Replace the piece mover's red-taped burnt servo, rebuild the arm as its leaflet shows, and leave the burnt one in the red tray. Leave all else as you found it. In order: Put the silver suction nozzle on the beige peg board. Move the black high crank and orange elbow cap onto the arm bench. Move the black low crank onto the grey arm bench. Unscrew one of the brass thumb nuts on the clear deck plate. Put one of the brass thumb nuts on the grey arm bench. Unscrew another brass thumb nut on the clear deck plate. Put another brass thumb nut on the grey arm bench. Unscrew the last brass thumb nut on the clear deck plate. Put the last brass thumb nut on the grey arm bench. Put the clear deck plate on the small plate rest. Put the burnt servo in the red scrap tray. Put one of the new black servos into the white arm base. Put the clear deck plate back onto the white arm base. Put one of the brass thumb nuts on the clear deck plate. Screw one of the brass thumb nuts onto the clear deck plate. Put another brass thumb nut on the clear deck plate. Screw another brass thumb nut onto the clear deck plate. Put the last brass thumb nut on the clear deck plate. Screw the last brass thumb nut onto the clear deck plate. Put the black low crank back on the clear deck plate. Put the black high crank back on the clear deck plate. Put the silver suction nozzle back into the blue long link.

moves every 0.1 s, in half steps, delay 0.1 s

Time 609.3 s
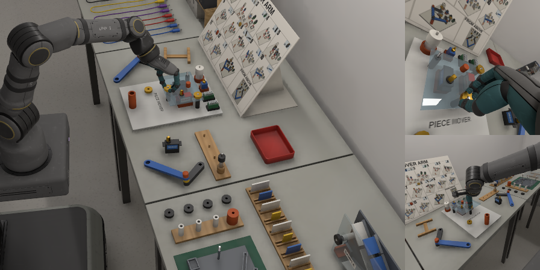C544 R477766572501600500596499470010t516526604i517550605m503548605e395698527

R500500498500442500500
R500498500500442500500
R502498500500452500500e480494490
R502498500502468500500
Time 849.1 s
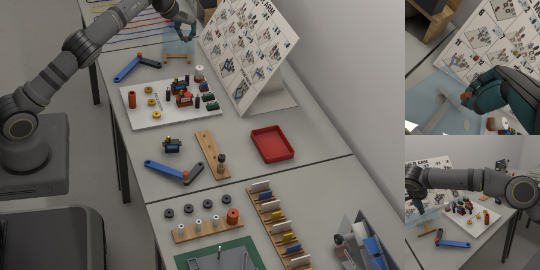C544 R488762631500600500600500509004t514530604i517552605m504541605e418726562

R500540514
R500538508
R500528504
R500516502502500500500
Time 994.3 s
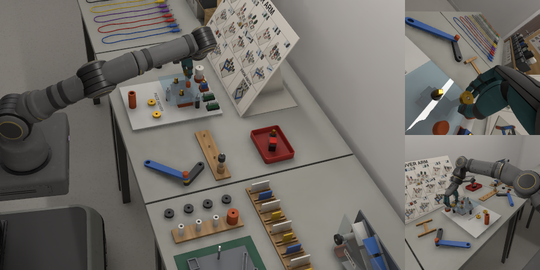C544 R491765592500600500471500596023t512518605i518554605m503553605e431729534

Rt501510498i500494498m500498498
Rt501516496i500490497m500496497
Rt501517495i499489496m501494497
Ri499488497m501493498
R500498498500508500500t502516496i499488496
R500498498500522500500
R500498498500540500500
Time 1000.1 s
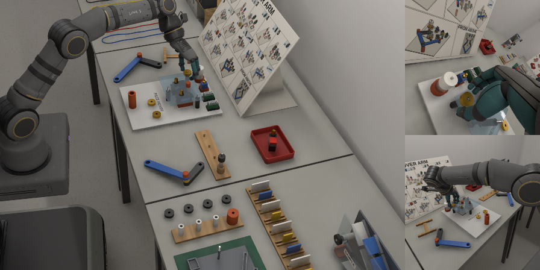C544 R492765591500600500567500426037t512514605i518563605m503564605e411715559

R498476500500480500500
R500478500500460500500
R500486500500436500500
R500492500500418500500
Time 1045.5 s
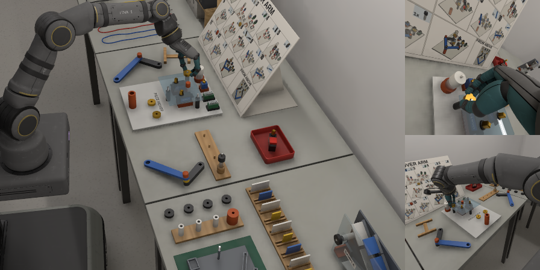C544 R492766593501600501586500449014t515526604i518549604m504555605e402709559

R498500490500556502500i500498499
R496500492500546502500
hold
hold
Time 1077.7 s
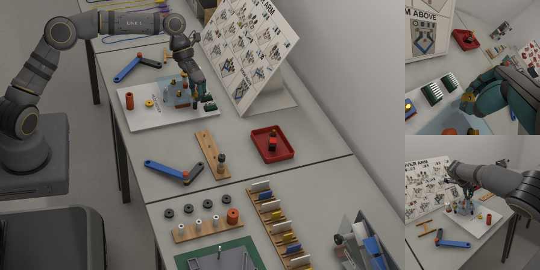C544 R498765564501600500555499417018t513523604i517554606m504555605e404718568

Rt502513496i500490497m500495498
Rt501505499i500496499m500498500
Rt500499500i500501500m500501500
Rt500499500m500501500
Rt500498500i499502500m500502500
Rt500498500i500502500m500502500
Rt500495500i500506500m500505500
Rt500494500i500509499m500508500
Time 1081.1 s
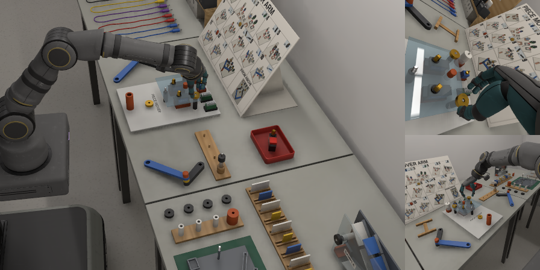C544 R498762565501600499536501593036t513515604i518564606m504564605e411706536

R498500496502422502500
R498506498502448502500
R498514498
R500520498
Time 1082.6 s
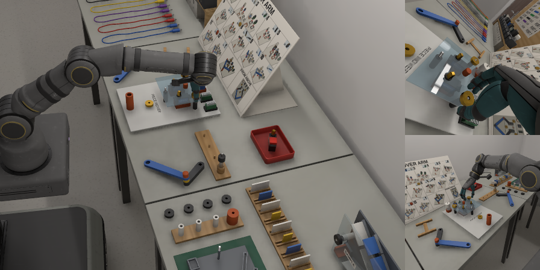C544 R498765564500600500493500600035t513516604i518563606m504563605e424718534

Rt500504500i500493500m500495500
Rt500499500i500493500m500495500
Ri500493500m500495500
Ri500497500m500495500
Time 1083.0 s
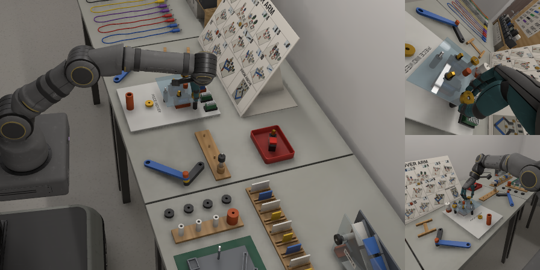C544 R498765564500600500493500600024t513519605i518554606m504556605e424718534

Rm500495500
Rm500495500
Rm500495500
Rt500506499i499493498m500498499
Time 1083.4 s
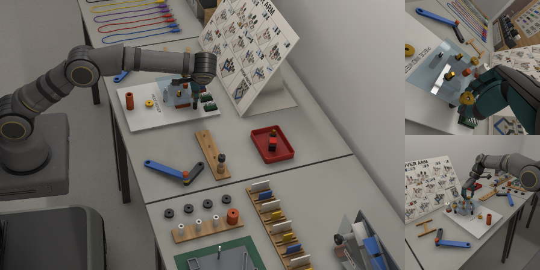C544 R497765565500600500493500600021t512518604i518552606m504551606e424718534

Rt501513498i499489497m500497498
Rt502518496i499486495m500495497
hold
Rt502517496i499485495m500494498
R500498498500508500500
R500500498500522500500
R502500498500540500500
R502500498500554500500
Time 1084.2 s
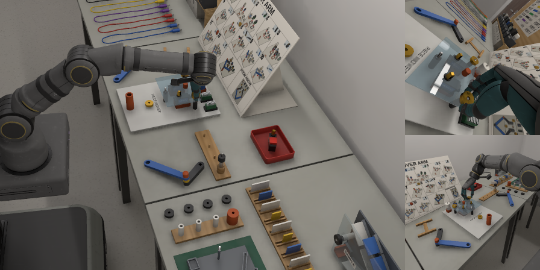C544 R498765565500600500497500600019t512520605i519551606m503550605e424717534

R502500498500562500500
R502498498500566498500
R502498498500568498500t503515496i498487495m500496498
R500498496500568500500t503517496m501495498
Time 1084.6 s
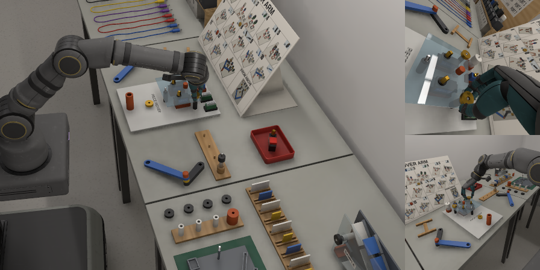C544 R498765565500600500530500595018t511520605i519551606m503550605e414708535

R500498496500568500500t503512497i499489496m501497498
R502498496502568500500
R500498498500568500500t503514496i499487495m500496498
R500498498500566500500t503516496m500495498
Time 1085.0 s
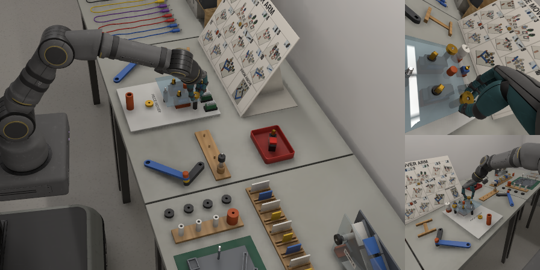C544 R498765565500600500558500581019t512520604i518551606m504551605e408704536

R500498498500566500500t503517495i498485494
R500498498500566498500
R500498498500568498500
R500500498500568500500t503517496
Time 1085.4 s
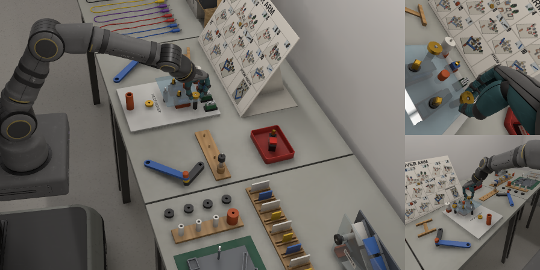C544 R498765564500600500583500556019t512520604i517551606m504550605e402701538

R500500498500568500500e474498542
R500500498500568500500
R500500498500568500500
R500500498500568500500
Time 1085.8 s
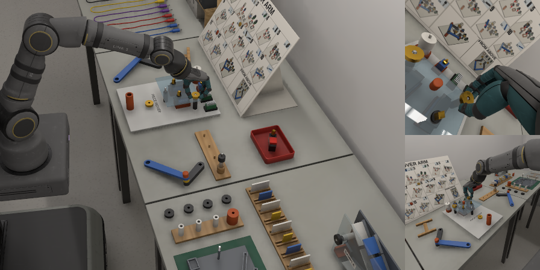C544 R498765564500600501598499519019t513520604i517552606m504550605e397701545

R500500498500568500500
R500498500498568500500
R500498500498568500500
R498500500498568500500
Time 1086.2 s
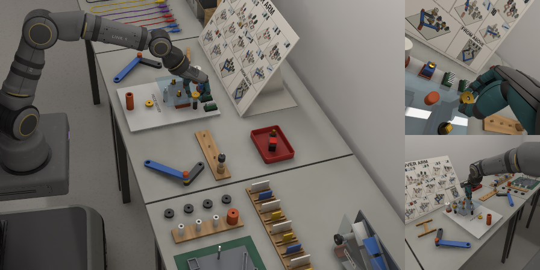C544 R498765564500600501599500487019t513520605i517551606m504550605e396702551

R498500500498568500500
R498500500500568500500
R498498500500568500500
R498500500500568500500
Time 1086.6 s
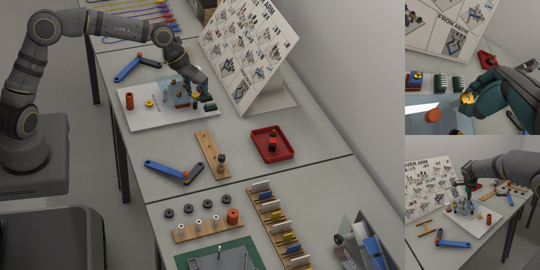C544 R498765564501600501589500453019t513520605i517551606m504550605e397707561

R498500500500566500500t502518495m500496499
R498500500498562500500
R498500500498552502500
hold
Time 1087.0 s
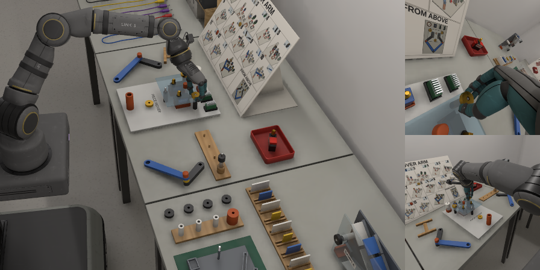C544 R498765563501600500564500423019t512520604i517551606m503550605e402716568

hold
R498500500500506500500
hold
hold
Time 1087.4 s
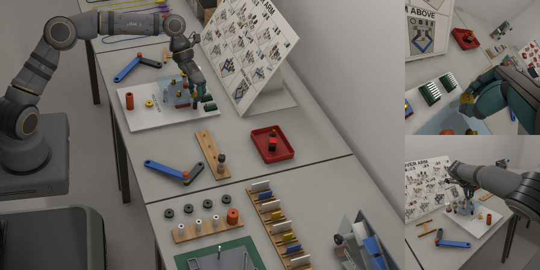C544 R498765563501600500555499417018t512520604i517551606m503550606e404718569

hold
R500500500t501510498i500492497m500498499
Rt500501500i500499500m500499500
Rt500499500i500501500m500501500
Rt500498500i500501500m500502500
Rt500498500i500502500m500502500
Rt500497500i500502500m500503500
Rt501493500i499511499m500510500
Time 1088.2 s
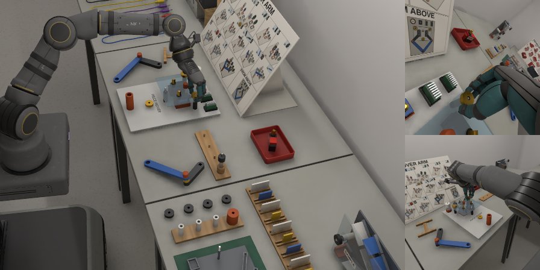C544 R498765564501600500555499417023t511518605i517554606m503553606e404718569

Rt501494500i500510499m500511500
Rt501498500i500508499m500508499
Rt501501500i501502500
hold
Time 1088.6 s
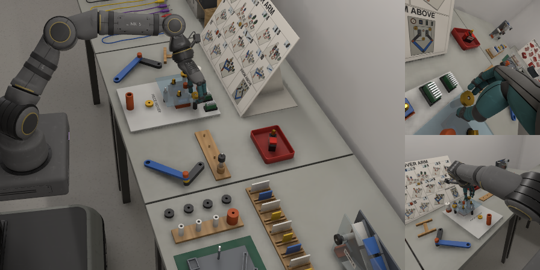C544 R498766564501600500555499417038t512513605i517564605m503563606e404718569

hold
R500496498t500501500
R498488498
R498480498500492500500
R498478500500478500500
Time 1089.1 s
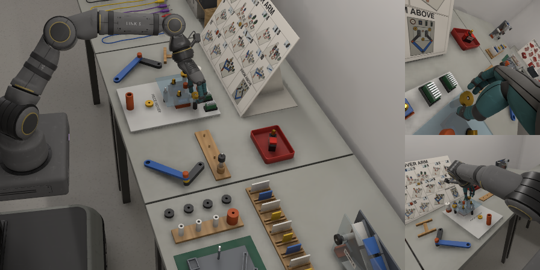C544 R498764564501600500556499417036t513515605i518564606m503563605e403717568

R500480500500454500500
R502488500500428500500e458448468
R502494500500408500500
R500498500500398500500
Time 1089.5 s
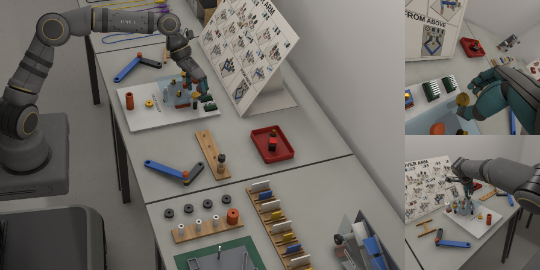C544 R498762564500600500578500438036t513515605i518564606m503563605e398711564

R500498500500394500500
R500498500500392500500
R500498500500390498500
R500496500500390498500
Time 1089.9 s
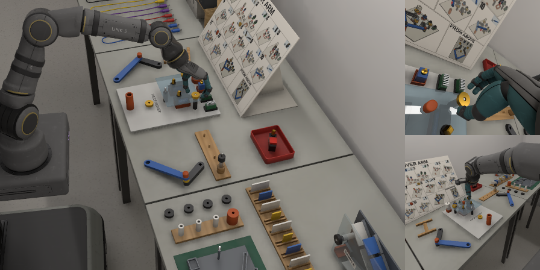C544 R498762564500600500598500482036t513515605i518564606m503563605e395704555

R500496498500390498500
R500496498500390498500
R500496498502390500500
R502496498502390500500
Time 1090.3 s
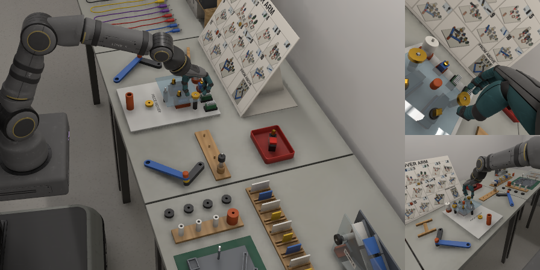C544 R497762564500600499589501545036t513515605i518564606m503563605e399700540

R502496500504388500500
R500498500504388500500
R500498500504388500500e582552484
R500500498502388500500
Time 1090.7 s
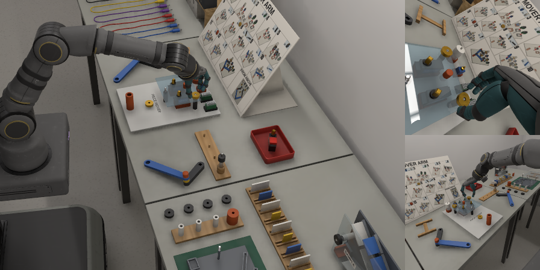C544 R497762564501600499550500587036t513515605i518564606m503563605e409705536

R500500498502396500500
R500500498502412502500
R500504496500436502500
R498512496500462502500
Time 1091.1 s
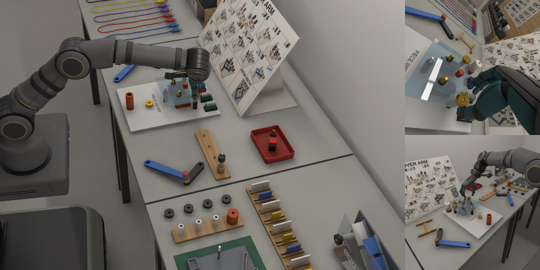C544 R497762564501600500506500600036t513515605i518564606m503563605e419713535

R498518498
R498520500
R500518500
hold
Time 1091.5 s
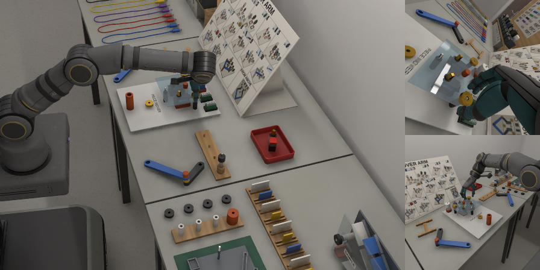C544 R497764564500600500494500600036t513515605i518564606m503563605e424717534

hold
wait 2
Rt500502500i500496500m500498501
Rt500505500i500494500m500496501
Rt500505500i500493500m500495500
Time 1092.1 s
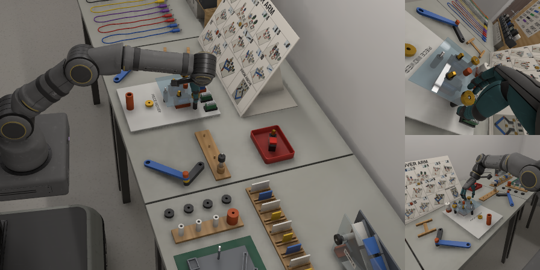C544 R497765564500600500494500600036t513515605i518563606m503563605e424718534

Rt500505500i500493500m500494500
Rt500504500i500493500m500494500
Rt500504500i500493500m500495500
Rt500505500i500499499m500494500
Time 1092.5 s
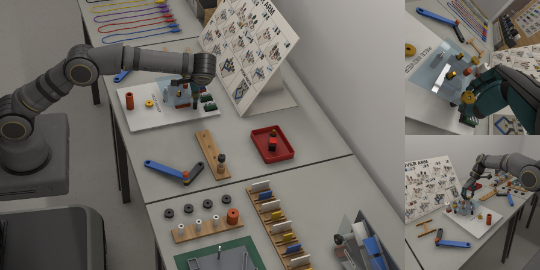C544 R497765564500600500494500600024t513520605i518556606m503557606e424718534

Rt500500499m500494500
Rt500502500i499495499m500499500
Rt500507498i499490498m501498498
Rt501514497i499486497m501496498
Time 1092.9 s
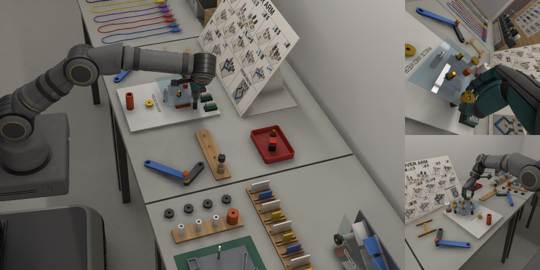C544 R497765564500600500494500600021t513521605i518555606m503553606e424718534

Rt502518495i499485495m501494497
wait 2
R500500498500506500500m500495498
R500500498500522500500
R500500498500540500500
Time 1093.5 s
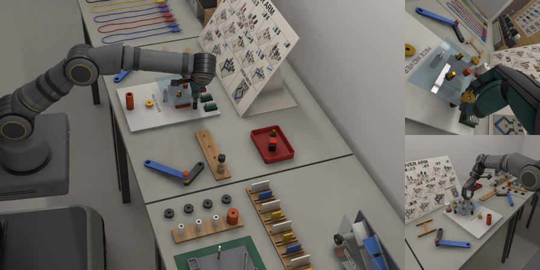C544 R497765564500600500495500600019t512522605i517553606m504553605e424718534

R500500498500554500500
R500500498500562500500
R500500500500566500500
R500500498500568500500
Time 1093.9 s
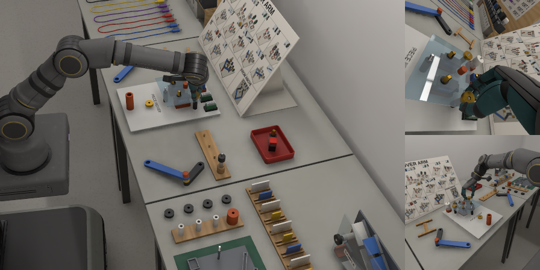C544 R497765564500600500522500598019t512522605i517553606m504553605e418711535

R500498498500568500500
R500500498502568500500
R500500498500566500500
R500500498500566498500
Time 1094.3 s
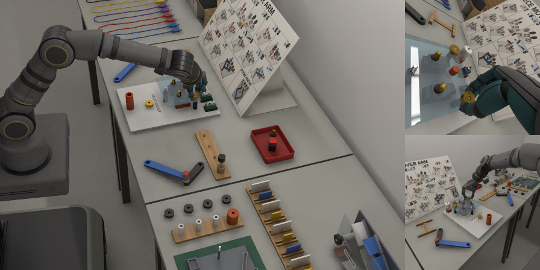C544 R497765564500600500555500584019t512522605i517553606m504553605e410705536

R500500498500566500500
R500500498500568498500
R502500498500568500500
R500498498500568500500
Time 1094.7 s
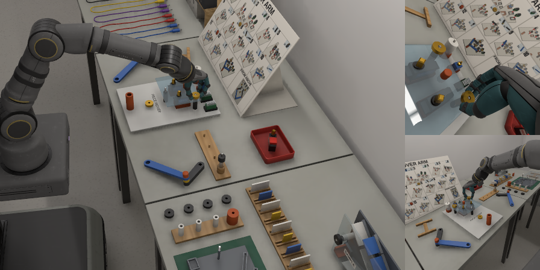C544 R497765564500600500580500559019t512522604i517553606m504553605e403701538

R500500498500568500500e470494536
R500500498500568500500
R500500498500568500500
R502500498500568500500
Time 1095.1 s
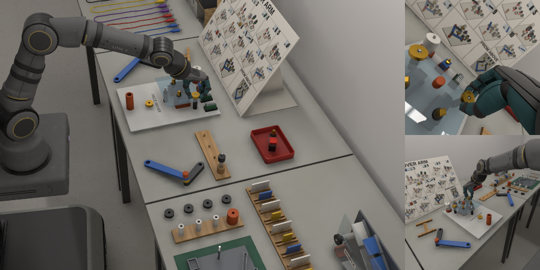C544 R498765564500600501596500527019t512522604i517554606m504553605e398700542

R502500498500568500500
R502500498500568500500
R502498498498568500500
R502498498498568500500
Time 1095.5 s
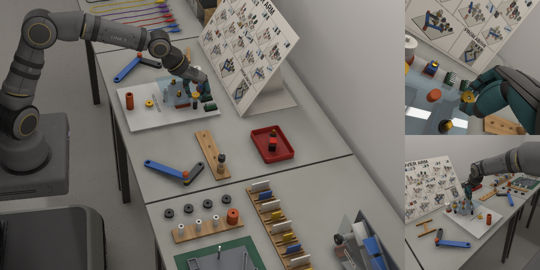C544 R498765564500600501599500487019t512522605i517553606m504553605e396703552

R502498498498568500500
R500498498500568498500
R500498498500568498500
R500498498500568500500
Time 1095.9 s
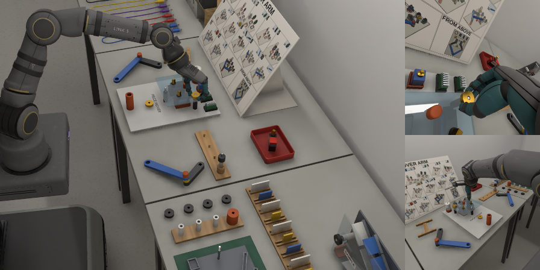C544 R498765564501600501588500453019t512522605i517553606m504552605e396708562

R500498498500566500500
R500500498500566500500
R500500498500562500500
R500500498500552500500
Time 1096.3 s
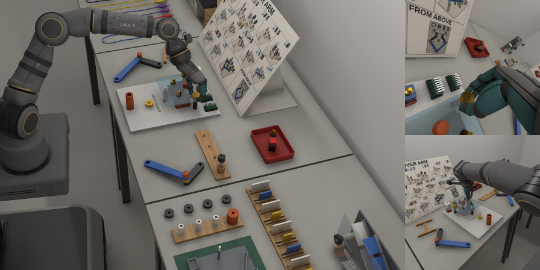C544 R498765564501600501570500429019t512522605i517553606m504552605e399713567

hold
hold
R500498498500506500500t504518495
hold
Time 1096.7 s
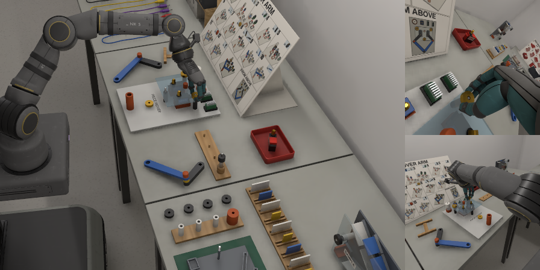C544 R498765564501600500556500417019t512522605i517553606m504552605e403718569

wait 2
Rt502510498i500492498m500498499
Rt500501500i500499500m500499500
Rt500499500i500501500m500501500
Rt500499500i500502500m500502500
Rt500498500i500502500m500503500
Rt500498500i500503500m500503500
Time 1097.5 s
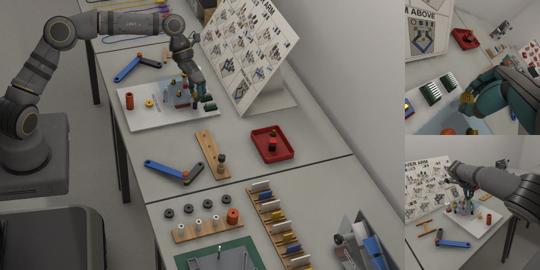C544 R498765564501600500555500417023t513520605i518555606m503554605e403719570

Rt500493499i500509499m500508500
Rt500494499m500508500
Rt500497500i500506499
hold
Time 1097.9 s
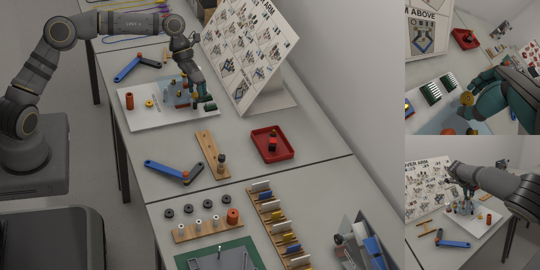C544 R498765564501600500555500417036t513514604i518563605m503562605e403719570

R500496498
R500488500t500501500
R500482500500492500500
R500478498500478500500
R500482498500456500500e470468486
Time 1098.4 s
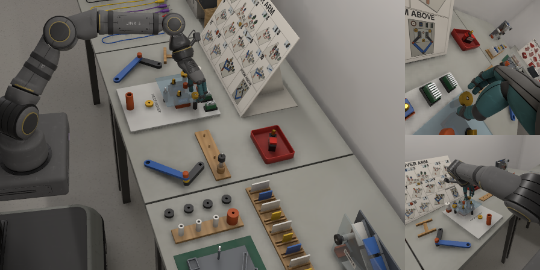C544 R498764564501600500556500417036t513515605i518564605m503563605e403718569

R502488498500430500500
R502494498500410500500
R502498498500396500500
R500498498500392500500
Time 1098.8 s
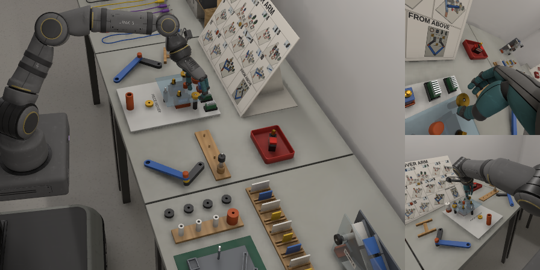C544 R498762564500600501582500442036t513515605i518564605m503563605e397709563

R500500500500390500500
R498498500500390498500
R498498500500390498500
R500496498500390496500
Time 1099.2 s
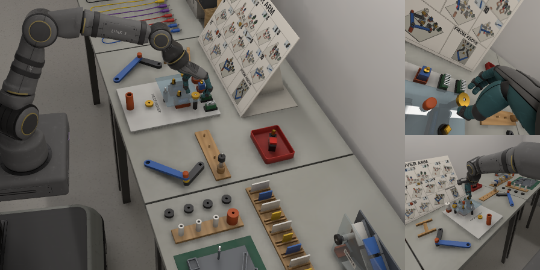C544 R498762564499600500599501489036t513515605i518564605m503563605e395702552

R500496498500390498500
R502496498500390498500
R502496500502390500500
R502496500502390500500
